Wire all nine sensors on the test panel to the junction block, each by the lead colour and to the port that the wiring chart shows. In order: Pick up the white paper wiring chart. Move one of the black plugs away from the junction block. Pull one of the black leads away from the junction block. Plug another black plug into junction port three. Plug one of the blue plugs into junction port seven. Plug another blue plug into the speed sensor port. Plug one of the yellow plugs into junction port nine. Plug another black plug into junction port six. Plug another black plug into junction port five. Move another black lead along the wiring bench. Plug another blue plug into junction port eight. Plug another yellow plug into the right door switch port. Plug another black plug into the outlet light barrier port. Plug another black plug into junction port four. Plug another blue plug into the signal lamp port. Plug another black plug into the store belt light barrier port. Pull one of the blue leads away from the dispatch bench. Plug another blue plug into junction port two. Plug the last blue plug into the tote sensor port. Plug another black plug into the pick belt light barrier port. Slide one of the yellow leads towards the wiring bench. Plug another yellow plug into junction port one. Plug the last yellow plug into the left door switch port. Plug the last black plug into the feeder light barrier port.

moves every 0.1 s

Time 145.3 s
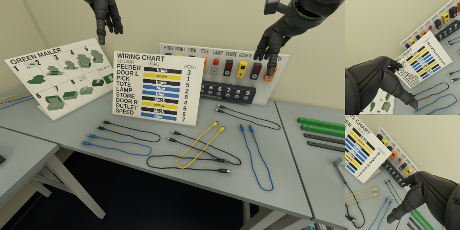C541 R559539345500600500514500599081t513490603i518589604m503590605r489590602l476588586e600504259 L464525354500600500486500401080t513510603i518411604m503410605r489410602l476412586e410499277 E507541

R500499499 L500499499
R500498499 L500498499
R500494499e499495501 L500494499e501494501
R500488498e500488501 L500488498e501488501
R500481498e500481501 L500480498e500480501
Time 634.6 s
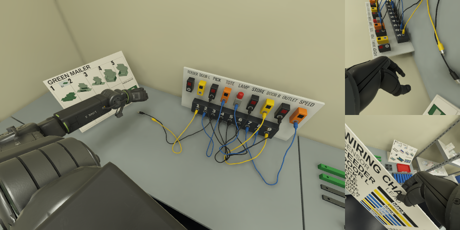C549 R679535167482598494592519534000t513534604i518543605m503543604r490541602l477542591e597510166 L459633400491559580401500489014t512480604i513443606m506463562r492466555l482467550e403589303 E537549

L444487507503488501500e486493482
L455491505502490501500
L472495503
L485498501
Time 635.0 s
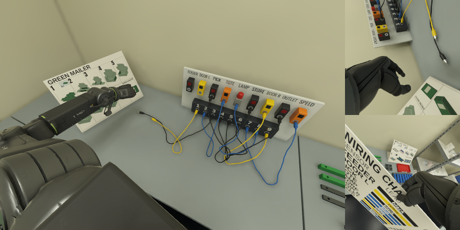C549 R679534167482598494592519534000t513534604i518543605m504543603r490541603l477542591e597510166 L445629401483558580402500479014t512480604i513443606m506463562r492466555l482467550e399586298 E537549

hold
hold
hold
hold
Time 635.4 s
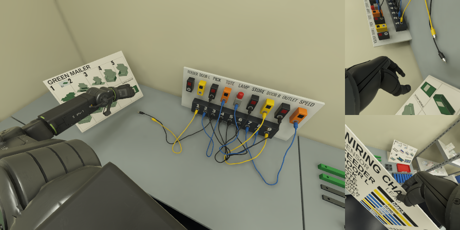C549 R679535167482598494592519534000t513534604i518543605m504543603r490541603l477542591e597510166 L445629401482558580402500479014t512480604i513443606m506463562r492466555l482467550e399586297 E537549

hold
hold
hold
L498499499
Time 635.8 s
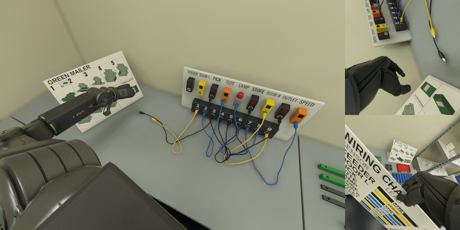C549 R679534167482598494592519534000t513534604i518543605m504543603r490541603l477542591e597510166 L445629401482558580402500478014t512480604i513443606m506463562r492466555l482467550e399586297 E537549

hold
hold
L499500499
hold
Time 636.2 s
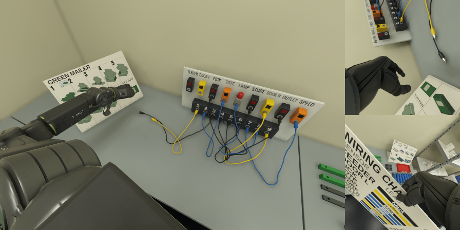C549 R679534167482598494592519534000t513534604i518543605m504543603r490541603l477542591e597510166 L444629401482558580402500478014t512480604i513443606m506463562r492466555l482467550e399586297 E537549

hold
L500500500501500499500
L505500500502501497500
L515499500505502492500e504508499
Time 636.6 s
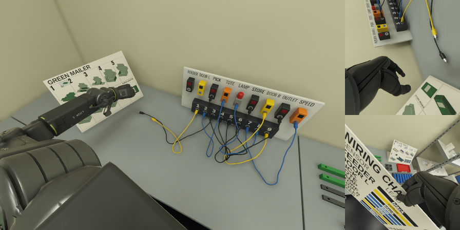C549 R679534167482598494592519534000t513534604i518543605m504543603r490541603l477542591e597510166 L446629401484557581402502479014t512480604i513443606m506463562r492466555l482467550e399587297 E537549

L526497501510503486500e508514498
L534495502515501481500e512521498
L537493505518496478500e517525499
L534495507519488476500e522529501
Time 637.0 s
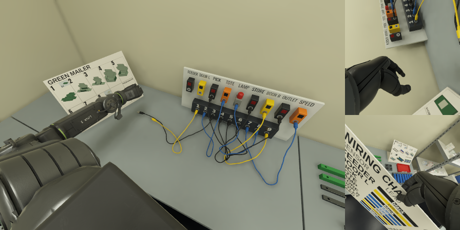C549 R679535167482598494592519534000t513534604i518543605m504543603r490541603l477542591e597510166 L456628403494547588404522481014t512480604i513443606m506463562r492466555l482467550e403593297 E537549

L528501508516479478500e527532502
L521514506509471482500e532533504
L517531500498466489500e536533506
Rt503530483i497478487m500495498r500494497 L518548491486466497500e539531508
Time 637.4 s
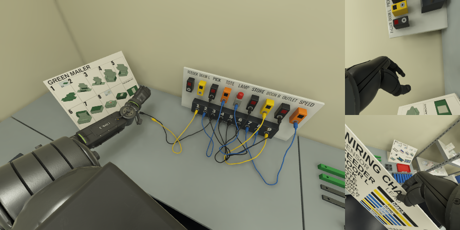C549 R679535167482598494592519534000t513534604i518543605m504543603r490541603l477542591e596510166 L464633405473540588423546455014t512479604i513443606m506463562r492466555l482467550e413604298 E537549

L523559480476470504500
L528562471470477508500
L532556465468485510500
L530545465470492510500
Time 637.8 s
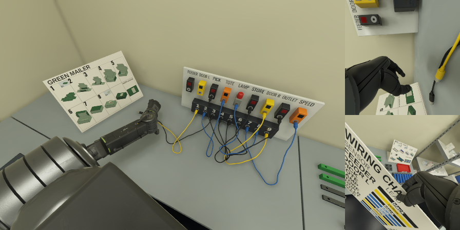C549 R679535167482598494592519534000t513534604i518543605m503543604r489541602l477542591e596510166 L471651396450559564436525428014t512479604i513443606m506463562r492466555l482467550e425612301 E537549

L524531472476497508500
L514518482485500505500
hold
hold
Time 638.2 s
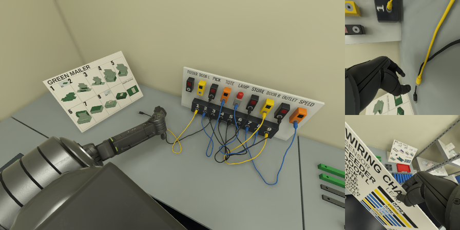C549 R679535167482598494592519534000t513534604i518543605m503543604r489541602l477542591e596510166 L478659388444566550436503423014t512479604i513443606m506463562r492466555l482467550e430614302 E537549

hold
L499500500
hold
L499501500
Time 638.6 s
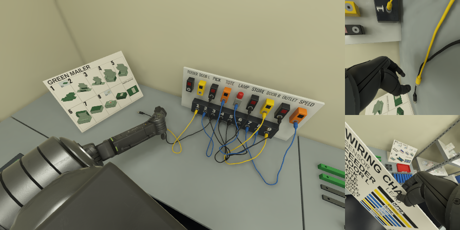C549 R679535167482598494592519534000t513534604i518543605m503543604r489541602l477542591e596510166 L478660388444567549436503423014t512479604i513443606m506463562r492466555l482467550e431614302 E537549

L496506502500498500500
L493513504500497499500
Rt502530484r502494497 L492519505500497499500
L493521505500498499500
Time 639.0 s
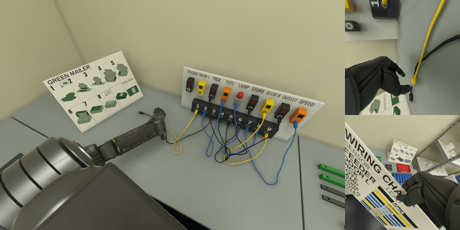C549 R679535167482598494592519534000t513533604i518543605m503543604r489540602l477542591e596510166 L476664389443567547438503421014t512479604i513443606m506463562r492466555l482467550e432615302 E537549

L495520503
L497517501500499500500
L498512500
hold
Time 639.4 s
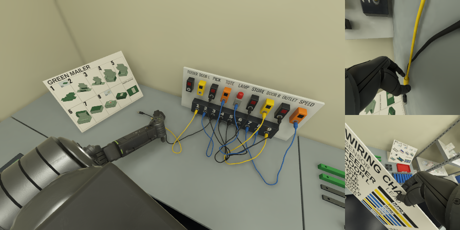C549 R679535167482598494592519534000t513533604i518543605m503543604r489540602l477542591e596510166 L476670390442567547439503421014t512479604i513443606m506463562r492466555l482467550e435616302 E537549

hold
hold
L498500500
L497500501
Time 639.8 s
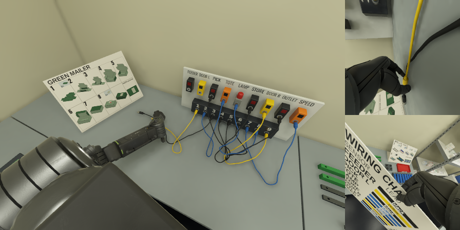C549 R679535167482598494592519534000t513533604i518543605m503543604r489540602l477542591e596510166 L476670390442567547439503421014t512479604i513443606m506463562r492466555l482467550e435617302 E537549

hold
hold
Li499500499
Lt501495500i500506500
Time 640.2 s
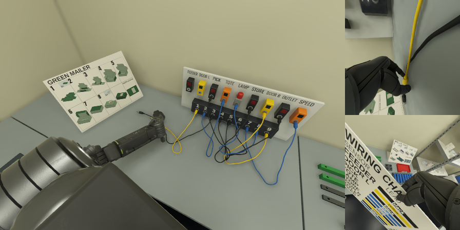C549 R679535167482598494592519534000t513533604i518543605m503543604r489540602l477542591e596510166 L475670390442567547439503421013t512479604i513443605m506463562r492466555l482467550e435616302 E537549

hold
Lt500495500
Lt500496500i501507500
Lt500496500i501507500
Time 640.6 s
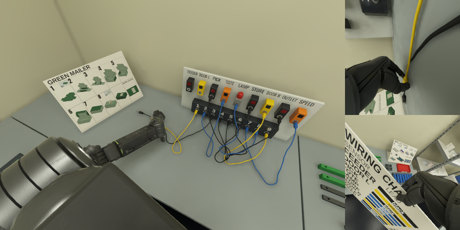C549 R679535167482598494592519534000t513533604i518543605m503543604r489540602l477542591e596510166 L475670390442567547439503421005t513474605i513449606m506463562r492466555l482467550e435616302 E537549

Lt500496500i501508499
Lt500494498i501508497
Lt501488496i502514495m500500498r500500498l500499498
Lt501483494i503517493m500500497l501500498
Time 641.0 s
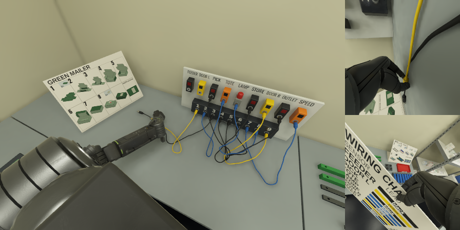C549 R679535167482598494592519534000t513533604i518543605m503543604r489540602l477542591e596510166 L475670390442567547439503421003t513473605i513452606m506463561r492466554l482467549e435616302 E537549

Lr500500497l501500498
Lt501484495m500500497l501500498
Lr500500498l500500498
Lm500500497r500500498l500500498
hold
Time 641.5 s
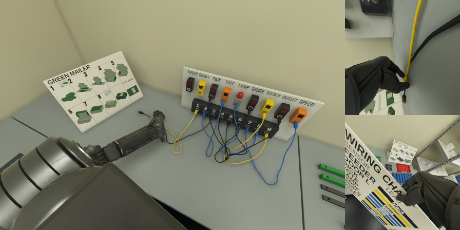C549 R679535167482598494592519534000t513533604i518543605m503543604r489540602l477542591e596510166 L475670390442567547439503421002t512473604i514452606m506463557r492466551l483467546e435616302 E537549

Rt502530482m500496498 Lm500500497r500500498l500500498
hold
Lm500500498r500500498l500499498
L499495500
L499485500m500499498r500499498
